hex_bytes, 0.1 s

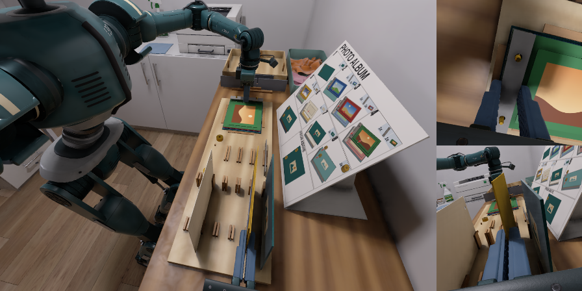R 43 361 128, 19 0 98, 98 0 -19, 2. L 103 422 690, 0 100 0, -19 0 -98, 21. Base. Camera 1316, -1 71 71, 100 2 0

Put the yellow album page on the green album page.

9347F48548087FB803FFF7F27FF806800800800ACC800800800
